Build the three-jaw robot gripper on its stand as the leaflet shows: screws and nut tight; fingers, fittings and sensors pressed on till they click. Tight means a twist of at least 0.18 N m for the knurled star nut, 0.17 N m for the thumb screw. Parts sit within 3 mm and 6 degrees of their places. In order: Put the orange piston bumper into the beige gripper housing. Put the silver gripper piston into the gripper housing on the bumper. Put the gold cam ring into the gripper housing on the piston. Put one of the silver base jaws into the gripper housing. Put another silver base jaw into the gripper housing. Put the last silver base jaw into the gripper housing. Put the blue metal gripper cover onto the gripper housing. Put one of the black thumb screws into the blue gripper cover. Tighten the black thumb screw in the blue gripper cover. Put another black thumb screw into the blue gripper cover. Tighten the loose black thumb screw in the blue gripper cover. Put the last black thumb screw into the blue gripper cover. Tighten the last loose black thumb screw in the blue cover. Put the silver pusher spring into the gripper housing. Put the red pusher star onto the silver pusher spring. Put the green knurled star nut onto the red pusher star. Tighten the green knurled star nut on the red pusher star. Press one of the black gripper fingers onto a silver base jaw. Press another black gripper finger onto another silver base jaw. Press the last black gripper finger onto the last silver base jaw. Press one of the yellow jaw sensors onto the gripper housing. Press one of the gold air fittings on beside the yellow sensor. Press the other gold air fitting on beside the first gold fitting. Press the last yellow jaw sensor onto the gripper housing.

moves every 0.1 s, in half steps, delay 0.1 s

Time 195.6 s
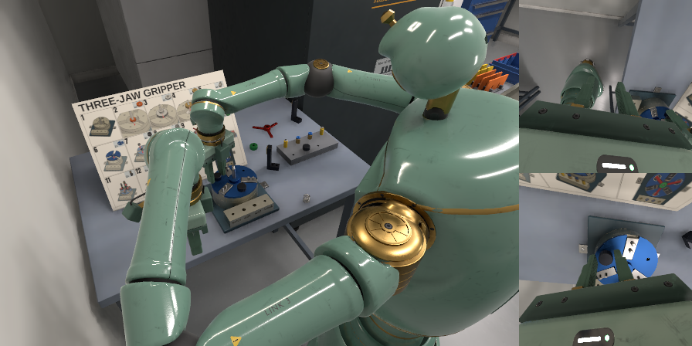C542 R470652414500600500558500582031e537592441 L468630345500600500463500593038e477597276

R502498499500396500500
R500498500500398500500
R500498500500398500500
R502500499500398500500
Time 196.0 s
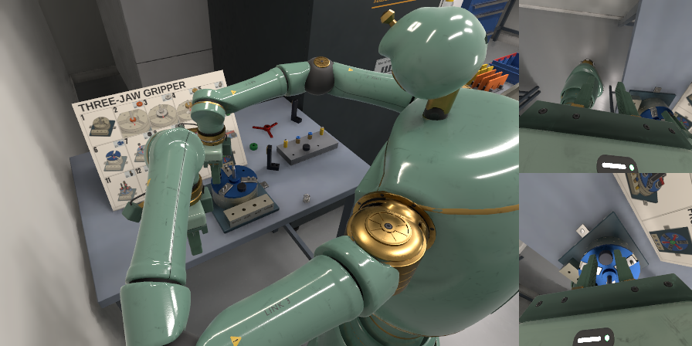C542 R470652414500600500485500599031e537590441 L468630345500600500463500593038e477597276

R502500499500396500500
R501498502500396500500
R500498500499404498500
R500498500499440498500
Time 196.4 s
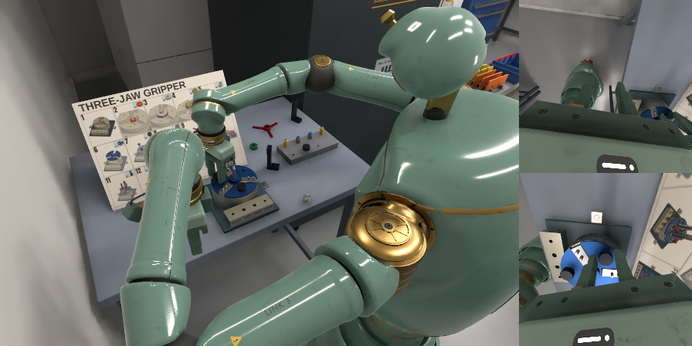C542 R470652414500600500421499561031e537589441 L468630345500600500463500593038e477597276

R502500499500478500500
hold
R502498499500500500500
hold
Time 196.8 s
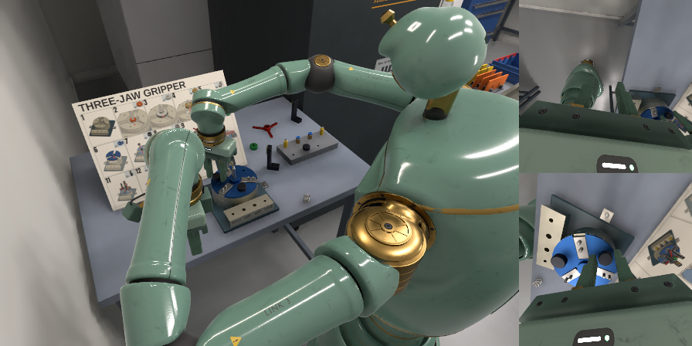C542 R470652414500600500407500537031e537588441 L468630345500600500463500593038e477597276

hold
R500500500500500500469
hold
hold
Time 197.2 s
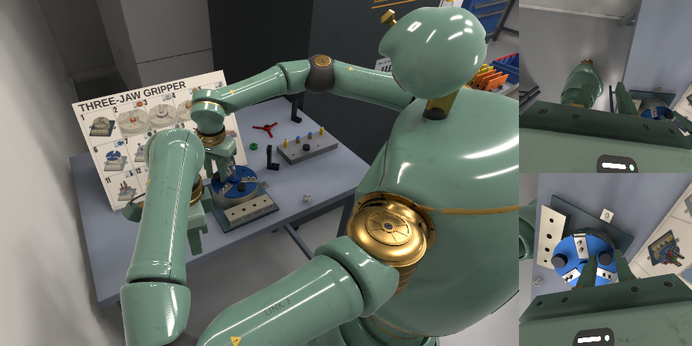C542 R470652414500600500407500537026e537588440 L468630345500600500463500593038e477597276

hold
R501500502500508500500
R500500500500546500500e501508504
R500500500501588502500
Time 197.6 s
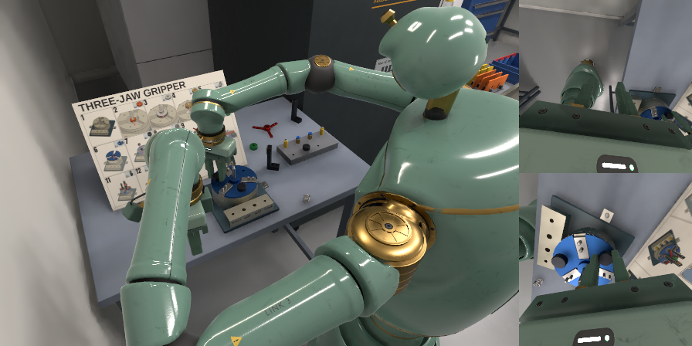C542 R470652414500600500408500539023e537588440 L468630345500600500463500593038e477597276

R500500500501608502500
R502500499501612502500
R502498499501612502500
R502498499500612500500
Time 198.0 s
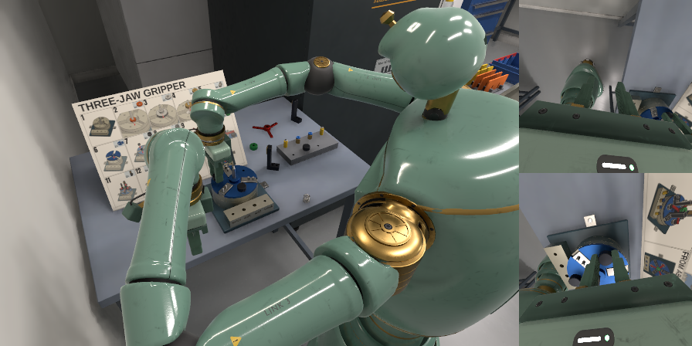C542 R470652414500600500457500590023e537590441 L468630345500600500463500593038e477597276

R502498499500612500500
R502498499500612500500
R502498499500612500500
R502498499500612500500e501516504
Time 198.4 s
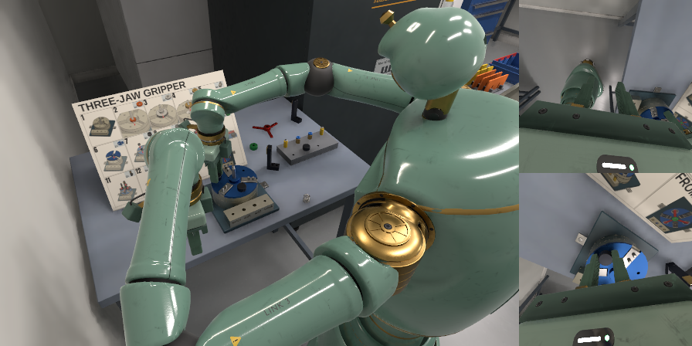C542 R470652414500600500537500593023e537591441 L468630345500600500463500593038e477597276

R501498497500612500500
R501498497500612500500
R501498497500612500500
R501498497500612500500
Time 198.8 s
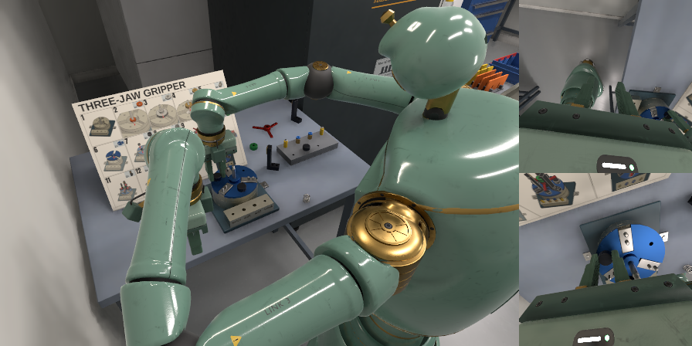C542 R470652414500600500594500535023e537594442 L468630345500600500463500593038e477597276

R499498498500612500500
R499498498501614502500
R500498500501614502500
R500498500500606500500
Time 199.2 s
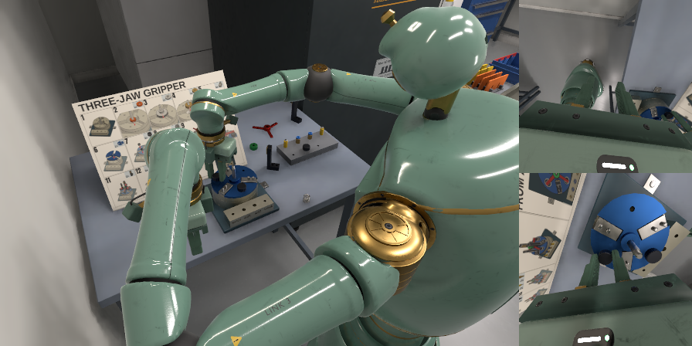C542 R470652414500600500590500456024e537595442 L468630345500600500463500593038e477597276

R500498500500568500500
R502498499500528500500
hold
hold
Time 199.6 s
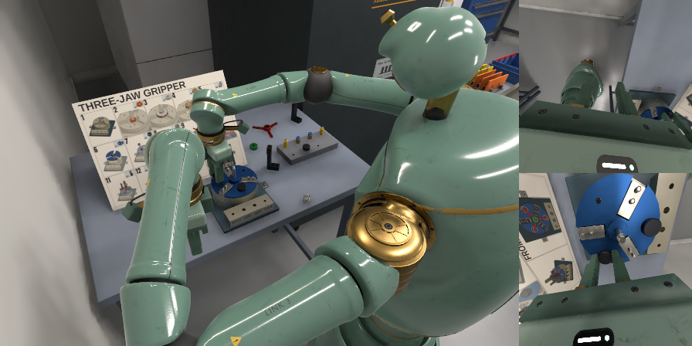C542 R470652414500600500558500418024e537596442 L468630345500600500463500593038e477597276

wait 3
R503498501
hold
hold
R503498501500522500500
R503498501500540500500
R502498499500532500500
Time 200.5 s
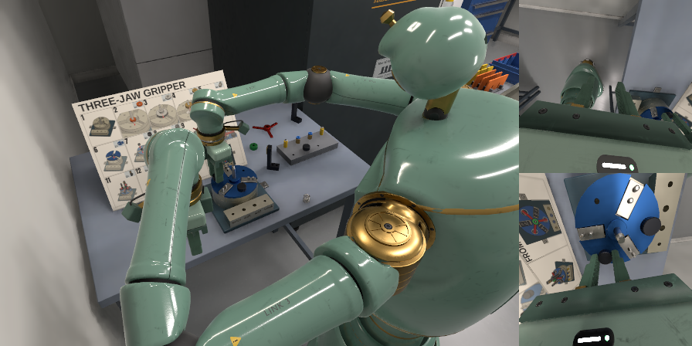C542 R470652414500600500552500415024e537597442 L468630345500600500463500593038e477597276

hold
hold
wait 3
R499498498
hold
